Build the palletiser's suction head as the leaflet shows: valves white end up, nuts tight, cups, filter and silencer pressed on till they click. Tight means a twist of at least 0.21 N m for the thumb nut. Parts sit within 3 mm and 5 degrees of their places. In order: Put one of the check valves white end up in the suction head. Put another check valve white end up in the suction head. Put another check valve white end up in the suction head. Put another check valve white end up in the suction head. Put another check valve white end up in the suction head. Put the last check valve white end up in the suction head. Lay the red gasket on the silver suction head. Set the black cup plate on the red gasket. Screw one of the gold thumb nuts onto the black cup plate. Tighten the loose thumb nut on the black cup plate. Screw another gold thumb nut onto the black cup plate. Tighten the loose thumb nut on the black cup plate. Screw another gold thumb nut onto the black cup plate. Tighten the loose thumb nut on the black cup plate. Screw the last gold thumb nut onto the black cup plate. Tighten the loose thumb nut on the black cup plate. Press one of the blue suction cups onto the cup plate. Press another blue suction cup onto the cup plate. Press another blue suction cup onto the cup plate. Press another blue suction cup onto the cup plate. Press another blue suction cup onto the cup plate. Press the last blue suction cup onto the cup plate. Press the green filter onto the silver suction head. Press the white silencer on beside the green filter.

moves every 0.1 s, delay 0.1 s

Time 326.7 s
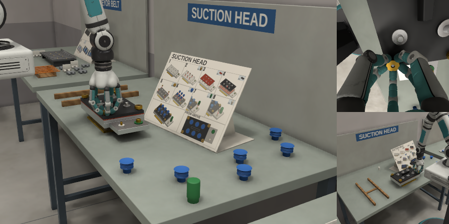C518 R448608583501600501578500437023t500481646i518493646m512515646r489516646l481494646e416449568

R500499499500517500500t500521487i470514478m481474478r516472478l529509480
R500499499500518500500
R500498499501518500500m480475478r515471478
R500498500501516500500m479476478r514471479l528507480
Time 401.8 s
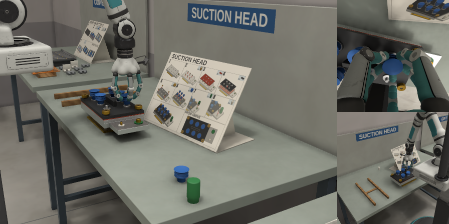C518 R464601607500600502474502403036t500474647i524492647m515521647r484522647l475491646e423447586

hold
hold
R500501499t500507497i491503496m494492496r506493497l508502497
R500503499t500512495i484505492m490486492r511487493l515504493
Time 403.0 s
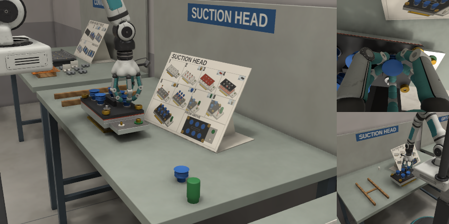C518 R464603607501600502469502405034t500475646i523492646m515520646r484521646l475492645e424448587

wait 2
R500505499
R500500499
R500498499
R500497499
hold
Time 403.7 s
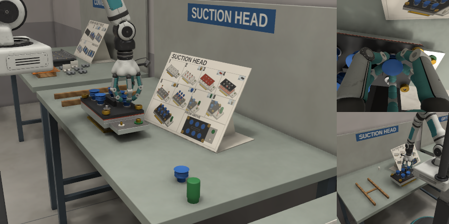C518 R464602607500600502469502405035t500475646i523492646m515520646r484521646l475491646e424448587

R500497499
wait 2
R500496499t500508496i488504494m492490494r508490494l511504495
Rt500500499i499500500m500499500r500499500l501500500
Rt500499500i501500500m501500500r500501500l499500500
Rm501500500
Rt500499500i500500499m500500499r500500499l500500499
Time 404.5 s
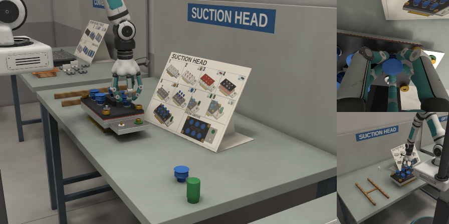C518 R464602607500600502469502405038t500473646i524492647m516521647r483522647l473491647e423448587

Ri501500499m500501499r500500499l500500499
Rt500495499i505498499m502504499r498503499l496499499
R499499499t500494500i508498500m504507500r497505500l493498500
Ri506498501m504505500
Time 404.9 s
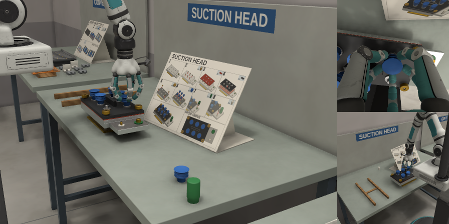C518 R465601607500600502469502405044t500470646i527491646m517524646r482524646l471490646e423447586

R499498499t500498501m502502500r499502500l497499501
R499488499t500497500i503499500m502502500r499502500l498500500
R500478497l499500500
R503475489t500498500
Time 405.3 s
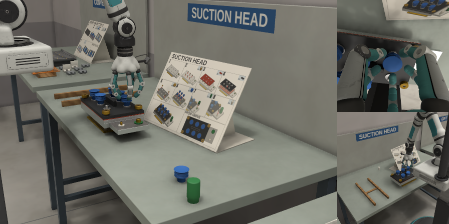C518 R465598607500600502469502405053t500465646i533489647m520528647r480528647l466489646e422446586

R508479479
R516491463
R522503450
R525510444
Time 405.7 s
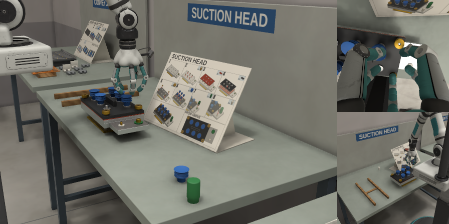C518 R469592595500600502469502405056t500464647i534489646m521529647r479529647l466489646e417442579

R525512442
R524512441
R524511441498500499500
R525510441
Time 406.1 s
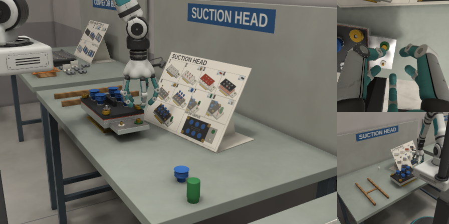C518 R480597569500600503469503405056t500464647i534489646m521529647r479529647l466489646e426446568

R525510441
R525511441
R525512442499500500500
R525512442
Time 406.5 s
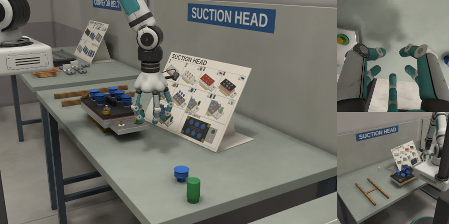C518 R491602543500600502469502405056t500464647i534489646m521529647r479529647l466489646e434453555

R524512442
R524512442
R525511443498500499500
R524510445
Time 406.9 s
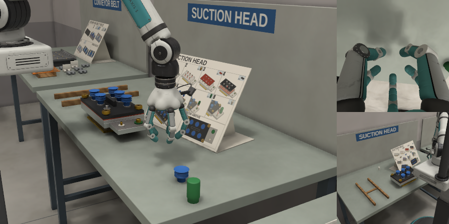C518 R502607517500600501469501405056t500464647i534489646m521529647r479529647l466489646e441464541

R521509449
R516507460
R510505473
R505502487
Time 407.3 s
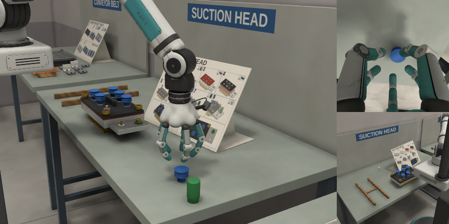C518 R511612497500600501469501405056t500464647i534489646m521529647r479529647l466489646e445476530

hold
hold
hold
hold
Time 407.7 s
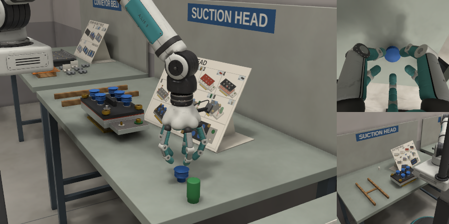C518 R512612495500600500469500405056t500464647i534489646m521529647r479529647l466489646e446479529

hold
R498498501
R498498502
hold
hold
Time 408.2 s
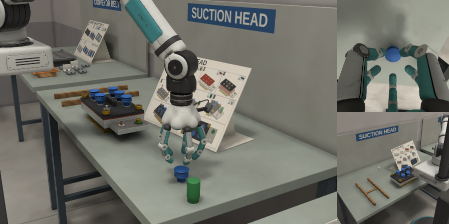C518 R511612495500600500469500405056t500464647i534489646m521529647r479529647l466489646e446478529

hold
R499505500
R500513500500501501500
R500519500
R500521501
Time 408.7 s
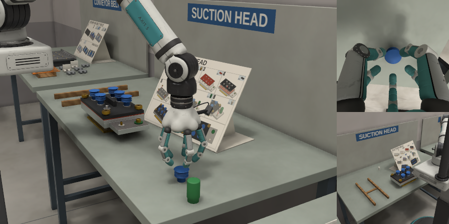C518 R512615495500600500469500405056t500464647i534489646m521529647r479529647l466489646e447481528

R499518501
R499512500
R499505500
hold
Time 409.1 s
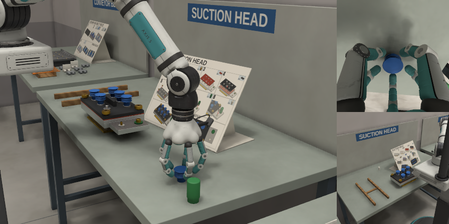C518 R512623495499600500468500405056t500464647i534489646m521529647r479529647l466489646e449487527

hold
Rt500502500i499501500m499499500r501498500l501500500
R499499500500499500500t500505500i496502500m497496500r503496500l504501500
Rr503496500
R499499500500499499500t500505500i496501500m497496500r503496500l504501500
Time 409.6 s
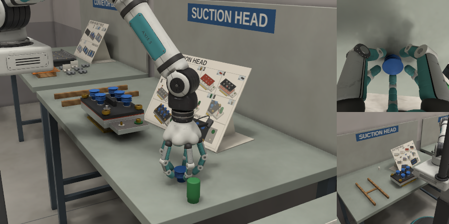C518 R512623495499600500469500405052t500466647i533490646m520528647r480527647l467489646e449487527

R498499500500499499500t500505500i496501500m497496500r503496500l504501500
R498499500500499500500t500505500i496501500m497496500r503496500l504501500
R499498501500499500500t500505500i496501500m497496500r503496500l504502500
R499498501500499500500t500502500i496501500m497496500r503495500l504502500
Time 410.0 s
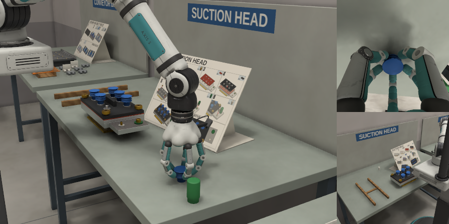C518 R512624495500600500471500404039t500473647i527491646m516522647r484522647l472491646e449487527

R499497500t500500499i496501500m500500499r501499499l504502500
R499494500t500499499i499500500m500500499r500500499l502501500
R498486501500501500500t500505498i496502498m496495497r504494497l504501498
R496478505t500507498i494502497m494493497r506492497l506502497
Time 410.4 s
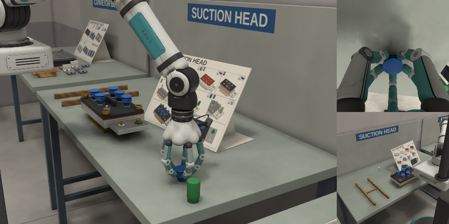C518 R512622495500600500471500404039t500472646i526491647m516522647r484522647l474492647e449486527

R489469516500498500500
R479464530500495500500m496494498
R472466541500494500500
R468473547500493500500
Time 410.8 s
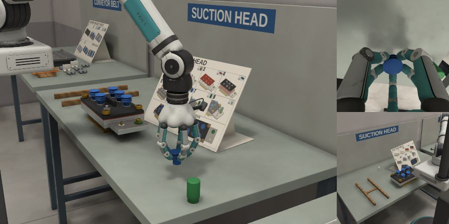C518 R507610502500600500474500403035t500474646i525492646m515521646r485520647l475492646e444473532

R467479549500492500500
R466482550501491501500
R465486551501490501500
R465488552500489500500
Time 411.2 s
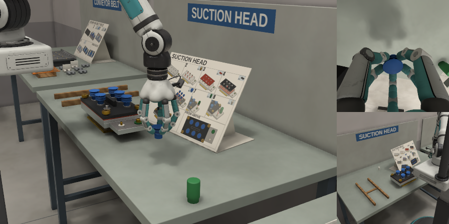C518 R494600524500600500486500401033t500475646i525492646m515520647r486519647l475492646e435457544

R465490552500489500500
R465490552501489501500
R465490552501488501500
R465490552501489501500
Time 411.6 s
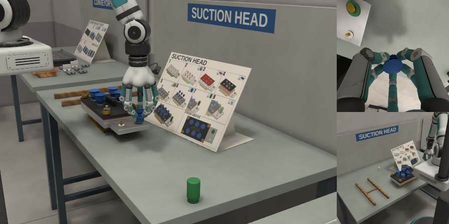C518 R477595550500600499505499400032t500476646i525492646m515520646r486519647l475492646e423444560

R465489551501490501500
R466487551501490500500
R466486551501491500500
R466486551501493501500
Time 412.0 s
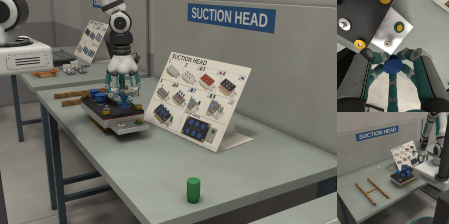C518 R462590574500600499521499402032t500476646i525492646m515520646r486519647l475492646e411438570

R468489548501494501500
R471493544501494501500
R479500533
R487506520501499500500
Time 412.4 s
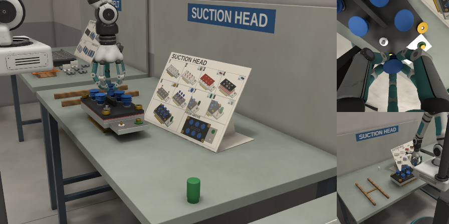C518 R449586594500600499530499405032t500476646i525492646m515519646r486519647l475492646e402435576

R495506509
hold
hold
hold
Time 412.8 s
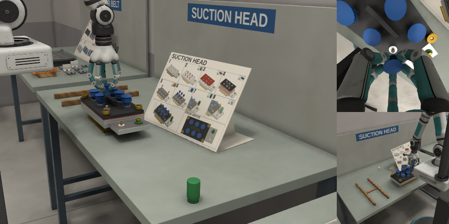C518 R447588598500600499530499405032t500476646i525492646m515519646r486519647l475492646e403436578

hold
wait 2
R500500498
hold
Rt500503499i494501498m496495497r503495497l505501498
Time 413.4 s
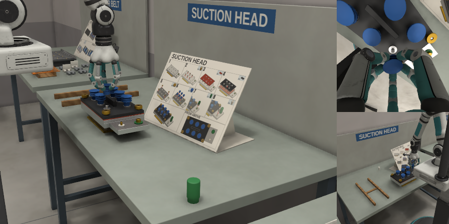C518 R447589598500600500530500405032t500476646i525492646m515519646r486519647l475492646e403436578

R500499499
hold
R500503499
R499509498501500501500
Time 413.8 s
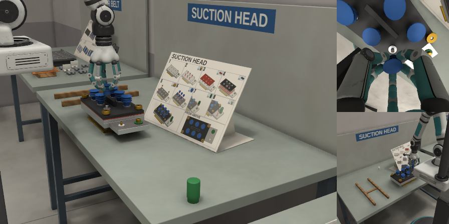C518 R447589598500600500530500405032t500475646i525491647m514519646r486518646l475491646e404436578

R499515498
R500520498501500500500
R500518499501504500500
R500511499500511500500
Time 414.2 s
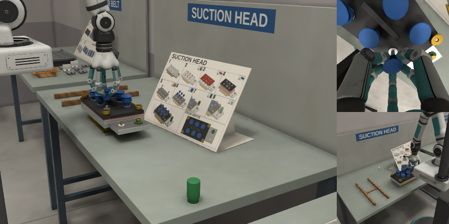C518 R446596597499600501529501404032t500475646i525491647m514519646r486519646l475491646e412440581

R500506499500516499500
R499504499500518499500
R499503499500518500500
R499503499500518500500
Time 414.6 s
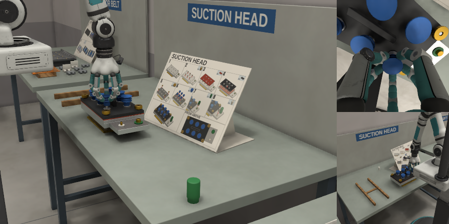C518 R447599597500600501509501400034t500474647i525491647m515520646r485520647l475491646e414441582

R499503499500518500500
R499503499500518500500t500506497m497494497l504502498
R500503499500514500500
hold
